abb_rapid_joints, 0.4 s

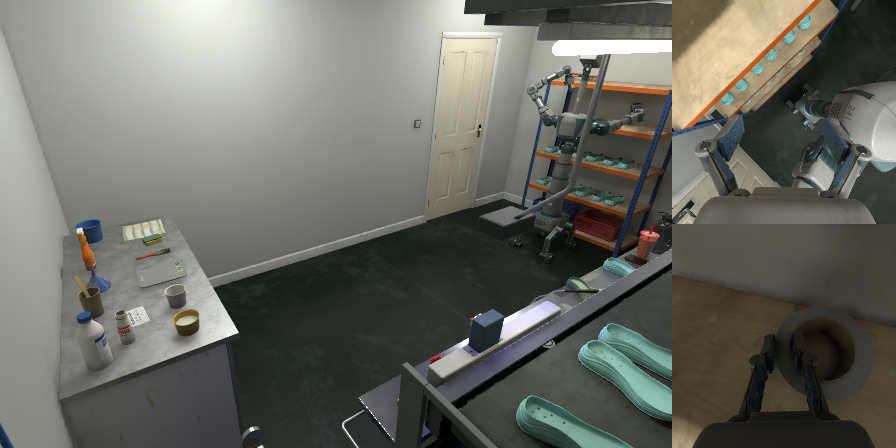R joints 105 23 -96 53 -90 49 16, 788 -151 1273, 72 25 -64, 31 -95 -2, 22. L joints 6 132 60 102 -28 98 10, 233 201 1529, 32 -29 -90, -71 -70 -3, 96. Torso joints 455. Base. Camera -3724 -1816 1972, 49 76 -43, 84 -54 0
T_ROB_R: MoveAbsJ [105.4,22.7,-96.0,52.5,-89.9,49.2,15.7], vmax, fine, tool0;
T_ROB_R: g_MoveTo 21.5;
T_ROB_L: MoveAbsJ [5.6,131.8,59.8,101.7,-27.6,97.5,9.7], vmax, fine, tool0;
T_ROB_L: g_MoveTo 96.0;
Set_torso [455.1];
Set_base [0.0,0.0,0.0];

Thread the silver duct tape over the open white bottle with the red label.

T_ROB_R: MoveAbsJ [110.2,32.1,-98.1,69.7,-93.5,50.8,25.2], vmax, fine, tool0;
T_ROB_R: g_MoveTo 0.6;
T_ROB_L: MoveAbsJ [5.8,131.8,59.9,101.8,-27.5,97.5,9.8], vmax, fine, tool0;
Set_base [0.0,-0.1,0.0];
